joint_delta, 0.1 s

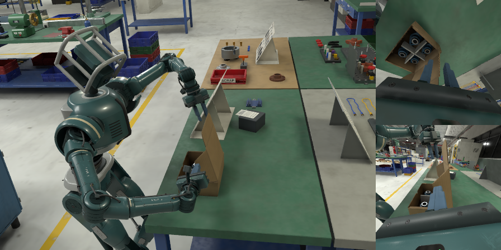R joints 62 54 -78 87 -8 59 58, 478 -121 185, -2 100 0, 95 2 30, 0. L joints 114 54 -98 118 -86 81 10, 447 194 250, 31 -9 -95, 78 60 20, 27. Torso joints 370. Base. Camera 765 -1264 986, -23 86 -46, 97 22 -8

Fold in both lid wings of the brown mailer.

R503488496480500507513501 L497498500507481492596501 B500500500
